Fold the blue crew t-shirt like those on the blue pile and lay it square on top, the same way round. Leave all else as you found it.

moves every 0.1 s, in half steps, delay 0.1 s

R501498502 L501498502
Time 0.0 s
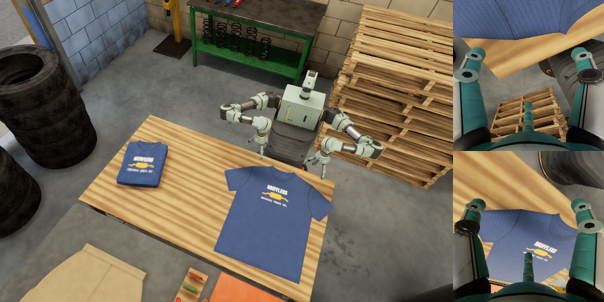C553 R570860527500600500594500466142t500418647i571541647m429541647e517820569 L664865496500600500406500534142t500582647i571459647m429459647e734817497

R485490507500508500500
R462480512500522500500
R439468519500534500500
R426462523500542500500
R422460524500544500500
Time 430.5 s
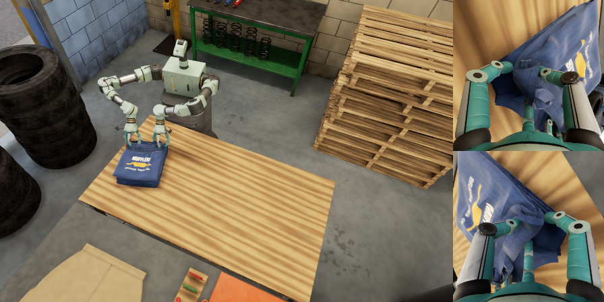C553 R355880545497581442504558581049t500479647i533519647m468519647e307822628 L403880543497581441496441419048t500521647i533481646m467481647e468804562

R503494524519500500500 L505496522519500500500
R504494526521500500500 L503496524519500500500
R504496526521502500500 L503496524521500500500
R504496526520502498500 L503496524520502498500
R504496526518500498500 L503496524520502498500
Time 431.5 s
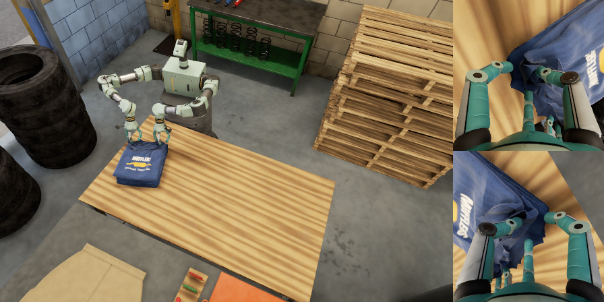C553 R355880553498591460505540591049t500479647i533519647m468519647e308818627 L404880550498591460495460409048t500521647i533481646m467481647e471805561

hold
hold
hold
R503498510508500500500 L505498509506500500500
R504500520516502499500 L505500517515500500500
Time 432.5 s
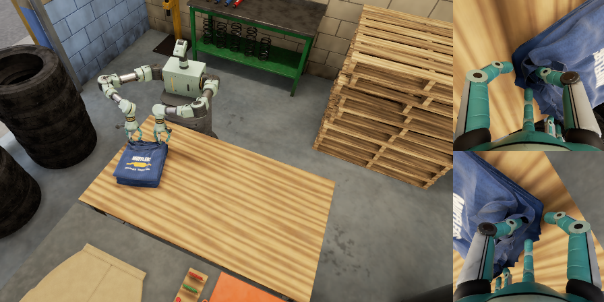C553 R355880557498595470506530595049t500479647i533519647m468519647e309816626 L404880554498595470494470405048t500521647i533481646m467481647e473807561

R506500532510500499500 L506502534512500498500
R501496496498500501500 L501496496498500501500
hold
hold
hold
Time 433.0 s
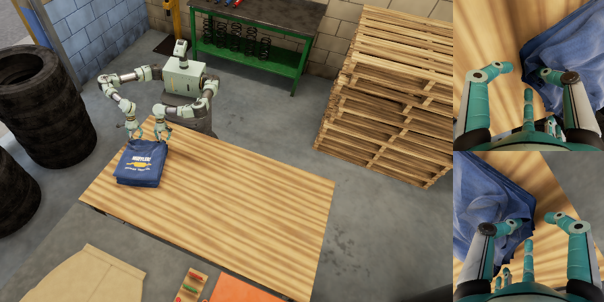C553 R355881559498596472506528596049t500479647i533519647m468519647e309816626 L405880555499596472494472404048t500522647i533481646m467481647e473807561

hold
hold
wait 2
R503498510502500499500 L503500510503500501500
R505500517506500498500 L503500518504500501500
R506502525508500500500 L503502524508500500500
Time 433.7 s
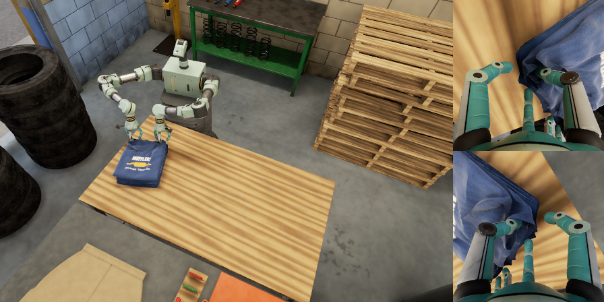C553 R355881559498596472506528596049t500479647i533519647m468519647e309816627 L405881555498596472494472404048t500521647i533481646m467481647e473807560

R506500527508500500500 L504502528508500500500
R504500528508500500500 L503502529510500499500
R504500526508500500500 L503502529508500500500
R503500529508500500500 L503502530508500500500
R503500530506500500500 L504500532506500500500
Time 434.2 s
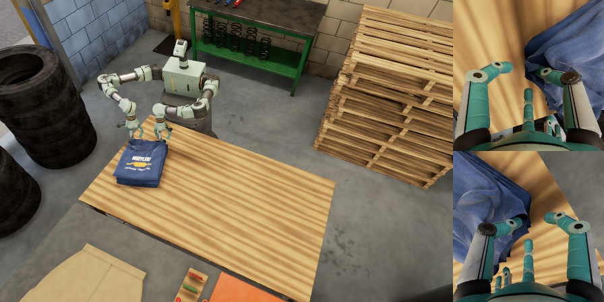C553 R356881564499597477506523597049t500479647i533519647m468519647e308815628 L405881560499597477494477403049t500522647i533481646m467481647e473808560

R504500532506500500500 L504498532506500500500
R504498532 L506498532
R504498532504500501500 L506498534504500501500
R506498532504500501500 L506498532504500501500
R505498524 L503498524
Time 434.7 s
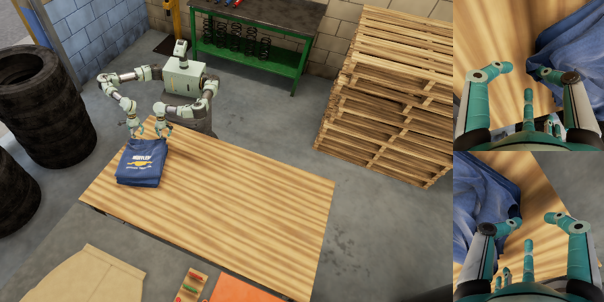C553 R356882570499598481506519598049t500479647i533519647m468519647e307815630 L405882567499598481494481402049t500522647i533481646m467481647e473809560

hold
hold
L503498503
hold
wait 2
R503478501502500499500t500488500i496497500m503498500 L503478501502500499500t500512499i497502500m503502500
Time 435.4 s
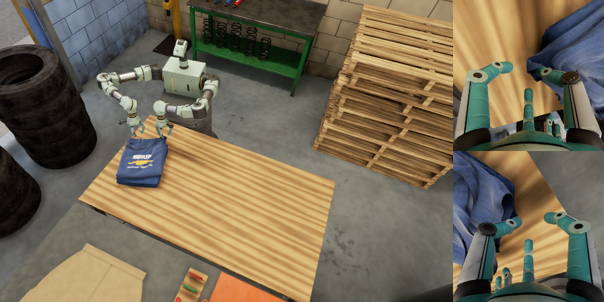C553 R357882572499598482506518598049t500479647i533519647m468519647e307815630 L405882569498598482494482402049t500522647i533481646m467481647e472809560

R503458501504500499500t500485500i498499500m501499500 L503456501504500499500t500517499i499501500m501501500
R503440501506500498500 L500440500506500500500t500517499
R502434499506500500500 L499434498t500505500
R501440483 L500442481504500501500t500498500
R499448465 L499450465
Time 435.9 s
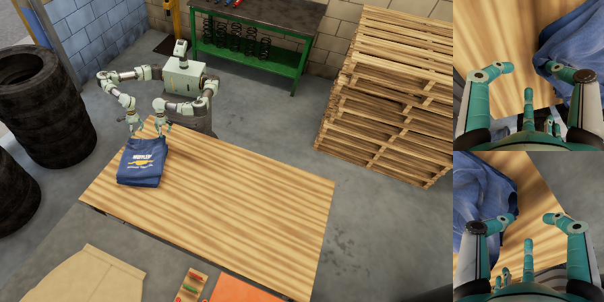C553 R356872572499599485507515599056t500464647i531518647m469518647e308810630 L405872568499599485494485401057t500538646i531482646m469482646e474803561

R499456448 L499458448
R498458440 L498460440
R497458438 L499460437
R497460442 L501462441
R500470458 L502470460
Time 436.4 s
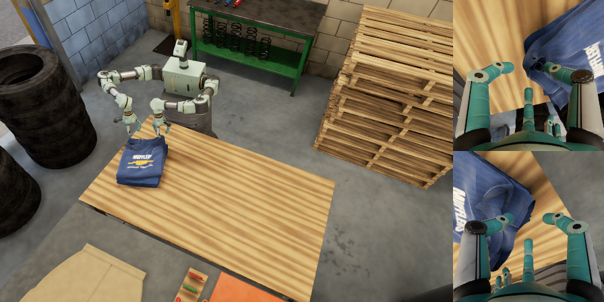C553 R356865560499599486507514599056t500464647i531518647m469518647e312805624 L404865557499599486494486401056t500536646i531482646m469482646e475799562

L502482479
hold
hold
hold
hold
hold
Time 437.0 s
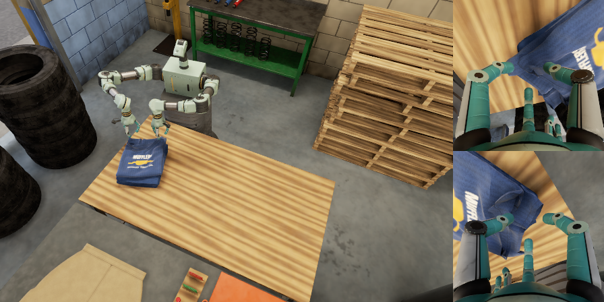C553 R355863557499599486507514599056t500464647i531518647m469518647e314804622 L404863554499599485494485401056t500536646i531482646m469482646e476798562

hold
R503498501 L503498501
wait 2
R503494495498500501500 L502494493497500499500
R504488486496500499500 L503490484496500499500
R503478470489500499500 L503482470489500499500
R502470458484500501500 L502474460484500501500
R499462444478498503500 L500464446478502503500
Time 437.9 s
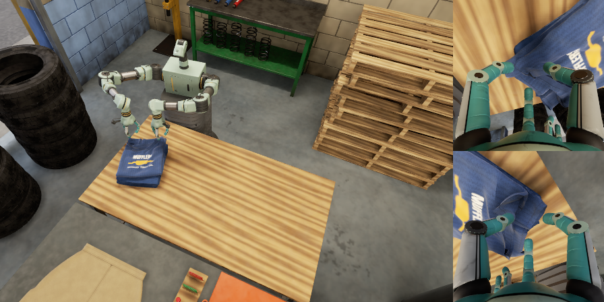C553 R355860552499598480506520598056t500464647i531518647m469518647e315804621 L404860549499598480494480402056t500536646i531482646m469482646e475796563

R498456434473500502500 L499458437473500502500
R496452426471500503500 L498452427471500503500
R497450421469500501500 L497450423469500501500
R497450421468500504500 L497448421467500502500
R498450425468500504500 L497450423469500501500
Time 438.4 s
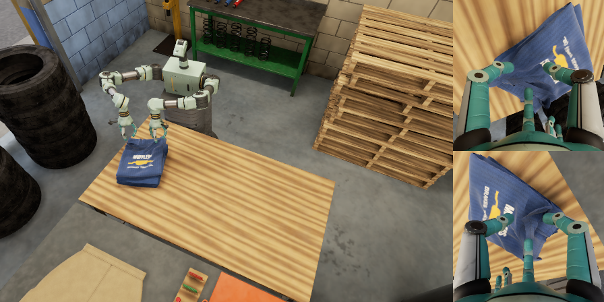C553 R354851536498592462506539592056t500464647i531518647m469518647e317803619 L403851533498592461494461408056t500536646i531482646m469482646e475791565

R498454432471500503500 L497454430471500503500
R500458439475500501500 L497460438473500502500
R500468452479500500500 L500470452480500502500
R500478466485500500500 L500476466486500502500
R500486481490500501500
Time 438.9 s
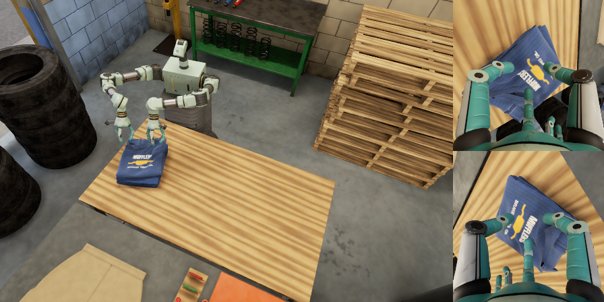C553 R354845525497586449506551586056t500464647i531518647m469518647e319803616 L403845522497585448494448415056t500536646i531482646m469482646e474788566

hold
L502496499498500501500
hold
hold
L501522489506500500500
L497548478513500500500
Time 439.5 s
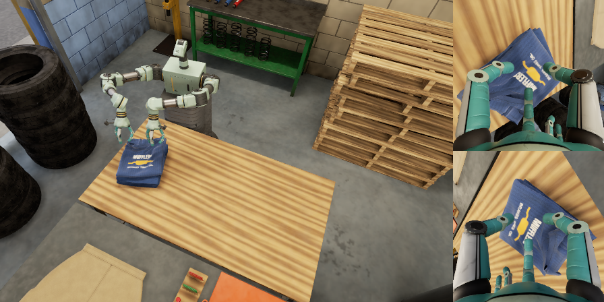C553 R354844524497585447505553585056t500464647i531518647m469518647e320803616 L402844521497585447495447415056t500536646i531482646m469482646e473789566

L496570468518500498500
L493580464520500498500
L493582464520500498500
L494582466521500500500
L494582468521500500500
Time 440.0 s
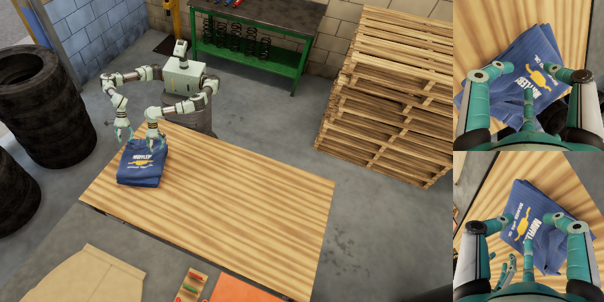C553 R354844524497585447505553585056t500464647i531518647m469518647e319803616 L401859515498591458494458409056t500536646i531482646m469482646e468800563

L495580470519502500500
L497566476515500500500
L499552484
L501538491
R503496503 L503534495
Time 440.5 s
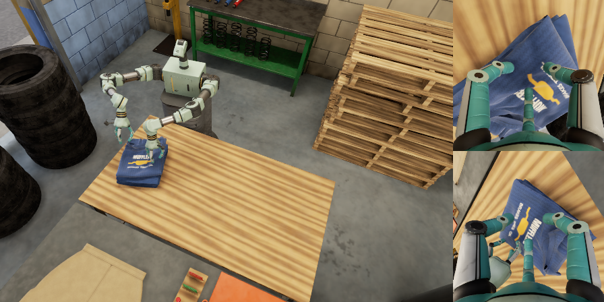C553 R354844524497585447505553585056t500464647i531518647m469518647e319803616 L400873510498595469494469405056t500536646i531482646m469482646e463811563

L503532497
L502530499
L502522499
hold
hold
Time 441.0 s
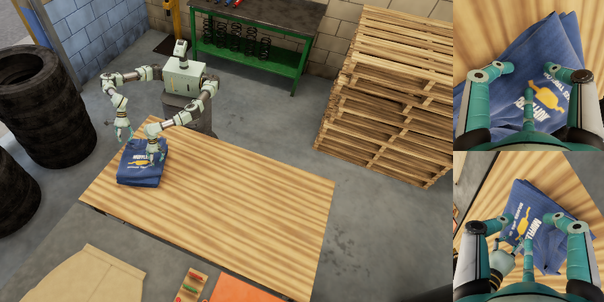C553 R354844525497585447505553585056t500464647i531518647m469518647e319803616 L399879509498595469494469405056t500536646i531482646m469482646e462815562

hold
hold
L503498497
L501498491m500499500
L500498487
L500498485
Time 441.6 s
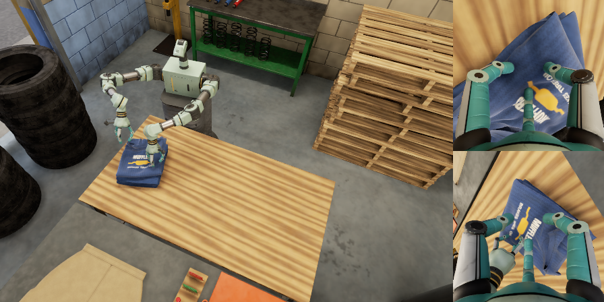C553 R354844525497585447505553585056t500464647i531518647m469518647e319803616 L399879508498595469494469405056t500536646i531482646m469482646e461815563

L500498485
L500498485
L501498489
Lm499501500
L504498499
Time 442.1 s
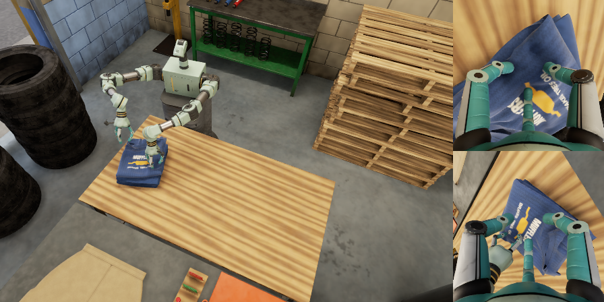C553 R354844525497585447505553585056t500464647i531518647m469518647e319803616 L399879505498595469494469405057t500536646i532482646m469481646e458816563

hold
hold
Li500501501
Lm500501501
L503500501
L503502503i499501500
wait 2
L504500501m500500499
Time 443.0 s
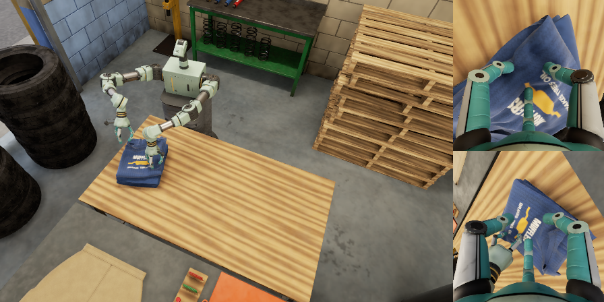C553 R354844525497585447505553585056t500464647i531518647m469518647e319803616 L399880505498595469494469405056t500536646i531482647m469482646e458817563

hold
L503502501
Li500500499
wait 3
L504500499
L503500495
L501502491i500500501m500500501
L500502487
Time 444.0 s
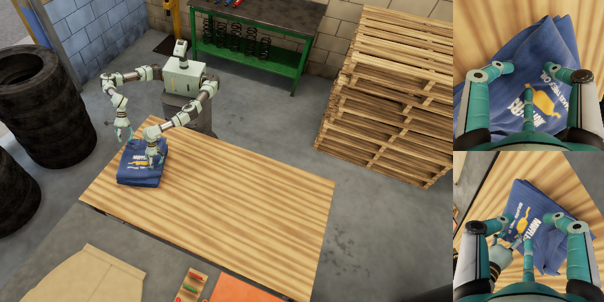C553 R354844525497585447505553585056t500464647i531518647m469518647e319803616 L399880504498595469494469405056t500536646i531482646m469482646e457817564

L500502487
L500502487
L500502487i499501500m499501500
L500502487
L501502489i499502500
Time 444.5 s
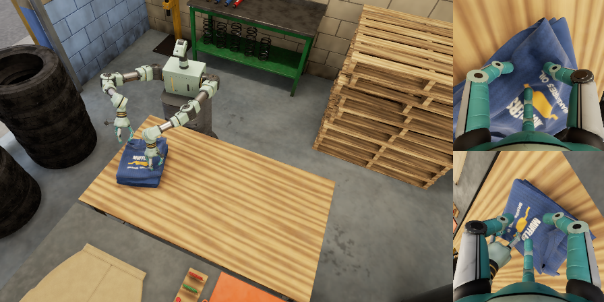C553 R354844525497585447505553585056t500464647i531518647m469518647e320803616 L398880501498595469494469405057t500536646i532481647m469481647e453819565

hold
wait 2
Li499502500
Li499503500m499502500
hold
hold
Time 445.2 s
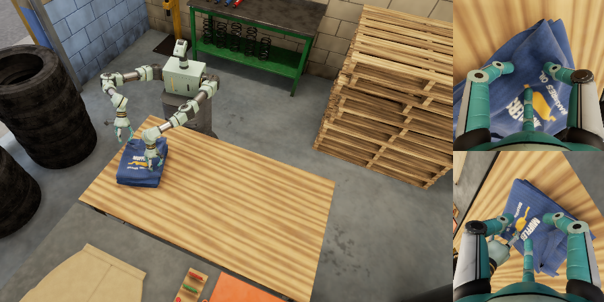C553 R354844525497585447505553585056t500464647i531518647m469518647e320803616 L398880500498595469494469405056t500536646i531482647m469482647e452819566

hold
R508520500508500500500
R513542496518500498500
R519562494525500499500
R520568492527500498500
R519572494529500499500 Li500501500
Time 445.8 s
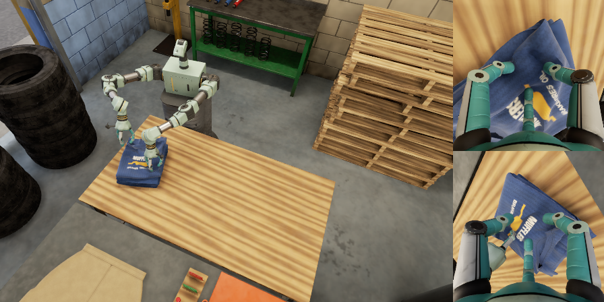C553 R356852524498590457506544590056t500464647i531518647m469518647e323805611 L398880500498595469494469405056t500536646i531483647m469482646e452819566

R519572494529500499500
R519572494529500499500
R519570494527500498500
R515560495522500497500
R512552498516500499500 Li500500501
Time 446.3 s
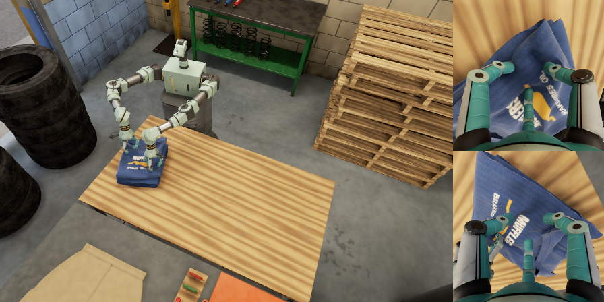C553 R359867523499597475506525597056t500464647i531518647m469518647e331810603 L398880500498595469494469405056t500536646i531482646m469482646e452819566

R508544500511500501500
R508542500508500500500 Lm500500501
R506540500508500500500
R507536502508500500500 Li501501500
R506526513 Lm500501500
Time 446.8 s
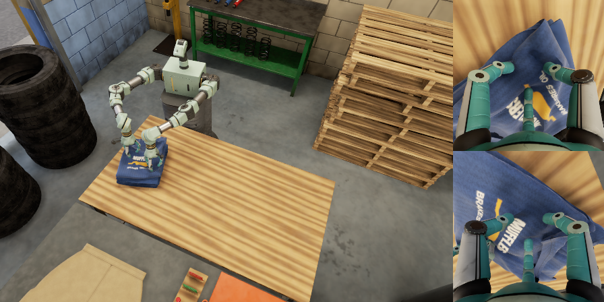C553 R360876523499598482506518598056t500464647i531518647m469518647e335814600 L398880500498595469494469405056t500536646i531482647m469482647e452819566

R506514525
R505504536
R505500542
R504496545
R505496544502500499500
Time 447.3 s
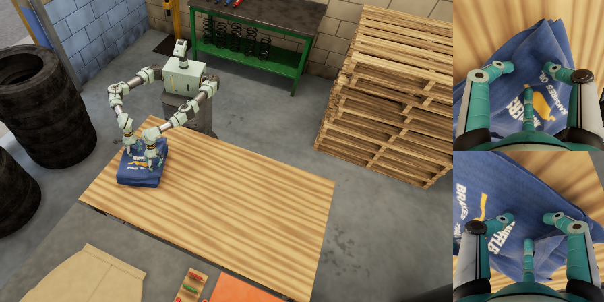C553 R361878529499598483506517598056t500464647i531518647m469518647e330815603 L398880500498595469494469405056t500536646i531482647m469482647e452819566

R505496544
R507498544 Lm499501500
R505498544i501500499 Li501500500
R505498544 Li501500500
R505498544 Li501500500
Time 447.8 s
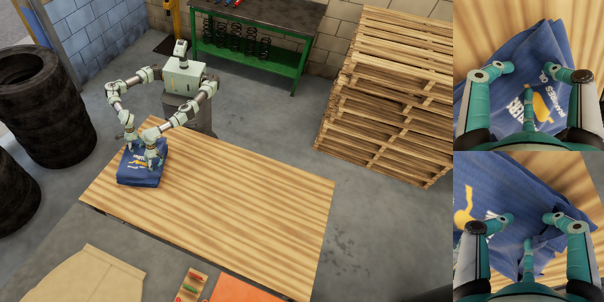C553 R361878538500599483506517598056t500464647i531517646m469518647e325814607 L398880500498595469494469405056t500536646i531482646m469482647e452819566

R505498544503500501500i500501500 Li500500501
R505498544 Li500500501m499500500
R505498542
R503498530
hold
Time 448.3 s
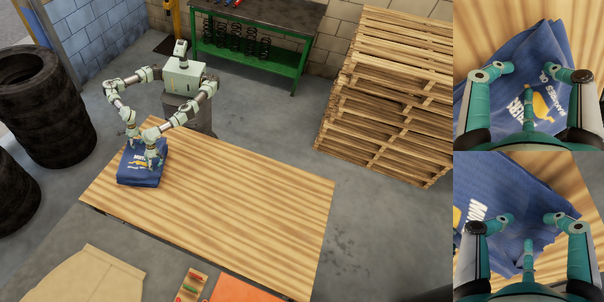C553 R362878546499599484506516599056t500464647i531518646m469518647e321813612 L398880500498595469494469405056t500536646i531482647m468482646e452819566

Li501500500
hold
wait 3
R503498516e499494503
R505498530502500499500
R504498541
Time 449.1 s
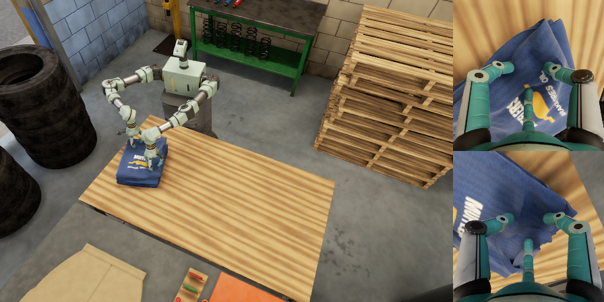C553 R362878547499599484506516599056t500464647i531518646m469518647e320812613 L398880500498595469494469405056t500536646i531482647m469482646e452819566

R504500545
R504500547
R504500547
R504498547502500499500
R504498545 Lm500501501
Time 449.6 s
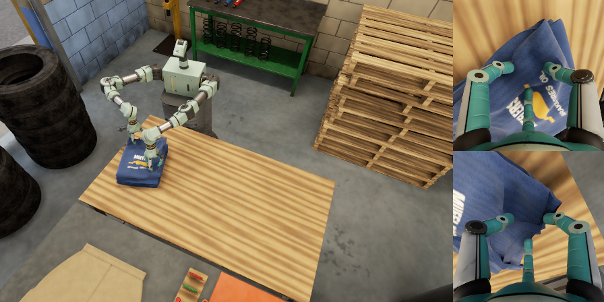C553 R362878556499599485506515599056t500464647i531518646m469518647e316812618 L398880500498595469494469405056t500536646i531482647m469482646e452819566

R504498545
R503496543 L503500503
R499480538 L504488505
R497462532498500501500 L506474505
R494446529496500501500 L506462506
